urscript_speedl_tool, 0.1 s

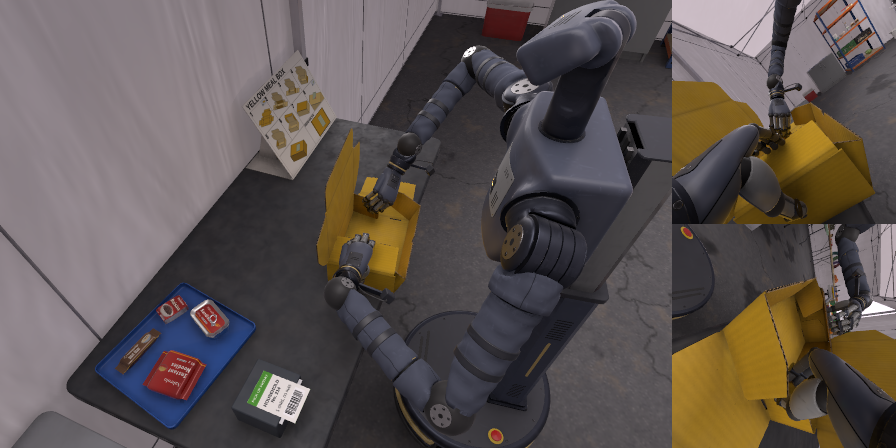R 90 954 946, -55 83 10, -11 5 -99, 0, tips 16 42 123, 19 56 126, 4 51 125, -12 47 121, -27 49 109. L 55 910 699, 14 87 48, -25 50 -83, 86, tips 15 3 124, 21 -97 125, 4 -98 125, -12 -97 122, -28 -96 106. Base. Camera 1759, -2 73 68, 100 3 0

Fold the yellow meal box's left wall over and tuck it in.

speedl(in_tool([0.000, 0.000, 0.000, 0.00, 0.00, 0.00]), a=5) # right
rq_move(255) # right
set_thumb([0.000, -0.013, 0.001]) # right
set_index([-0.006, 0.015, 0.001]) # right
set_middle([-0.003, 0.012, 0.001]) # right
set_ring([0.000, 0.021, 0.001]) # right
set_little([0.000, 0.015, 0.000]) # right
speedl(in_tool([0.000, 0.000, 0.000, 0.00, 0.00, 0.00]), a=5) # left
rq_move(67) # left
set_thumb([0.000, 0.000, 0.000]) # left
set_index([0.000, 0.000, 0.000]) # left
set_middle([0.000, 0.000, 0.000]) # left
set_ring([0.000, 0.000, 0.000]) # left
set_little([0.000, 0.000, 0.000]) # left
set_base([0.000, 0.000, 0.00])
